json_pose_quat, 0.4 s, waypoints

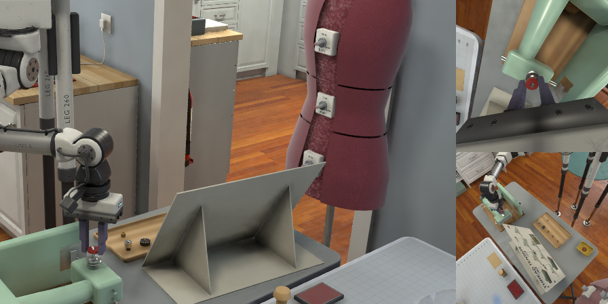R 781 70 159, 0 0 -100, -57 -82 0, 25. Base. Camera 2052 -250 901, -84 41 -37, 41 91 7
{"arm": {"position": [0.781, 0.070, 0.159], "rotation": [0.000, 0.954, -0.300, 0.001], "gripper": 0.025}, "base": [0.000, 0.000, 0.000]}

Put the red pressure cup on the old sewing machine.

{"arm": {"position": [0.781, 0.070, 0.151], "rotation": [-0.001, 0.954, -0.300, 0.001], "gripper": 0.022}}
